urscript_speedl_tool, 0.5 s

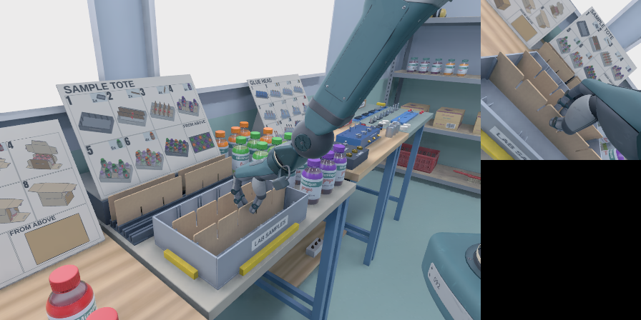R 25 353 598, -5 99 13, -80 -12 59, 15, tips 15 32 124, 22 62 126, 3 62 126. Base. Camera 412, 1 37 93, 100 -3 0

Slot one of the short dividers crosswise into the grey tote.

speedl(in_tool([-0.003, 0.006, -0.051, 0.00, 0.02, 0.02]), a=5)
rq_move(217)
set_thumb([0.000, 0.000, 0.000])
set_index([0.000, 0.000, 0.000])
set_middle([0.002, -0.002, 0.000])
set_base([0.000, 0.000, 0.000])
